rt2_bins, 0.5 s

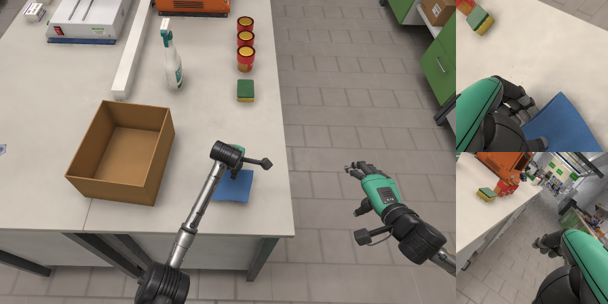R 468 -197 152, 41 6 -91, 90 13 41, 96, tips 15 -12 123, 21 106 124, 4 106 125, -12 107 122, -28 104 102. L 580 108 31, -16 3 -99, -97 21 16, 29, tips 15 -25 125, 21 -69 125, 4 -69 125, -12 -69 122, -28 -69 110. Camera 142 138 832, 54 -1 -84, 2 -100 2

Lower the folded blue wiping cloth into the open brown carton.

0 128 128 128 128 128 128 0 128 128 128 128 128 128 128 128 128 128 128 128 128 128 128 139 125 138 128 128 128 145 128 134 128 128 122 128 128 122 128 128 121 128 128 122 128
